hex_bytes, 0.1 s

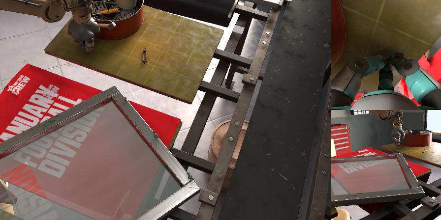R -232 969 978, 0 100 0, -48 0 -87, 7, tips 0 -13 117, 15 8 122, -9 5 120. Camera 1001, 5 81 58, 100 -6 0

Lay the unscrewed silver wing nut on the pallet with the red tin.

7F780181D7FA805808FFF800800800800800800800800800
